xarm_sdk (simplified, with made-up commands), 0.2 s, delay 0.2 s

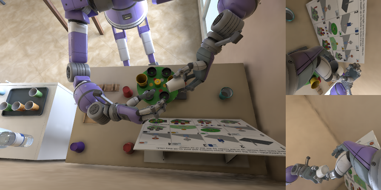R 607 36 251, -33 95 -3, 82 30 49, 59, tips 15 10 124, 24 83 125, 6 84 125, -10 40 65. L 568 123 244, 22 -98 -3, -49 -14 86, 39, tips 15 -19 125, 24 -73 125, 6 -73 125, -10 -40 64. Camera 782 15 721, -39 -4 -92, 20 97 -13
right.set_servo_cartesian([606.8, 35.7, 250.7, 93.7, -60.4, -164.2])
right.set_gripper_position(518)
right.move_thumb(15.0, 10.0, 124.5)
right.move_index(23.8, 83.4, 125.2)
right.move_middle(6.4, 83.6, 125.4)
right.move_ring(-9.8, 40.1, 65.1)
left.set_servo_cartesian([568.3, 122.6, 243.7, 92.2, -30.3, 11.5])
left.set_gripper_position(348)
left.move_thumb(14.9, -18.9, 124.7)
left.move_index(23.5, -73.5, 125.0)
left.move_middle(6.4, -73.0, 125.4)
left.move_ring(-10.0, -40.1, 64.1)

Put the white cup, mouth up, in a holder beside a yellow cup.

right.set_servo_cartesian([608.4, -50.9, 231.0, 130.7, -53.4, -202.1])
right.set_gripper_position(532)
right.move_thumb(15.1, 9.3, 124.4)
right.move_index(23.7, 83.9, 125.1)
right.move_middle(6.3, 84.4, 125.3)
right.move_ring(-9.9, 40.1, 65.2)
left.set_servo_cartesian([528.8, 121.5, 231.4, 110.0, -29.0, -20.7])
left.set_gripper_position(323)
left.move_thumb(14.9, -21.0, 124.5)
left.move_index(23.4, -72.6, 124.8)
left.move_middle(5.9, -71.8, 124.5)
left.move_ring(-10.0, -40.1, 64.0)
